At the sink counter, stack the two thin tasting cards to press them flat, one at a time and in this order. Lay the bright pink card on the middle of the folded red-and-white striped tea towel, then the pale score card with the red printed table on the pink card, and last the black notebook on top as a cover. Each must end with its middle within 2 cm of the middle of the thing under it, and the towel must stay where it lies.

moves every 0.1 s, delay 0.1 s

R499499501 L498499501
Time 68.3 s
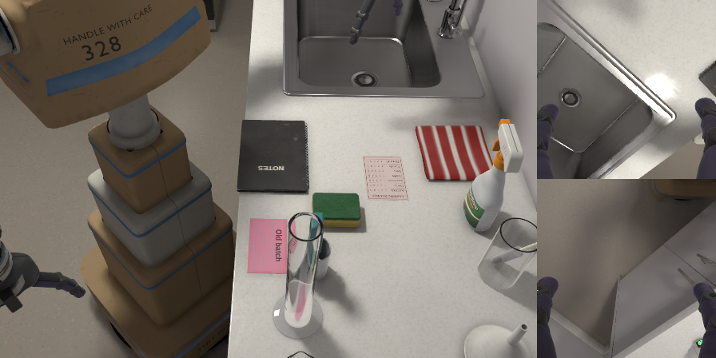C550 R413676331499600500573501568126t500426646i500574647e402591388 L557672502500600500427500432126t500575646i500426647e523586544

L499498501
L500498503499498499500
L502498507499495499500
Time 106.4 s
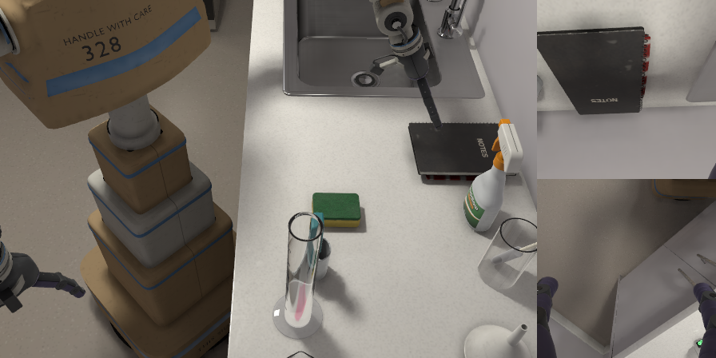C550 R413676331499600500573501568126t500426646i500574647e402591388 L584691464550587498503500600126t500593633i500408634e537614515

hold
hold
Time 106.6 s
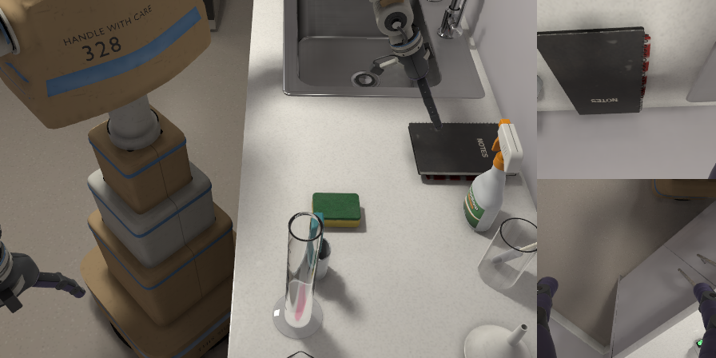C550 R413676331499600500573501568126t500426646i500574647e402591388 L584691464550587498503500600126t500593633i500408634e537614515

done
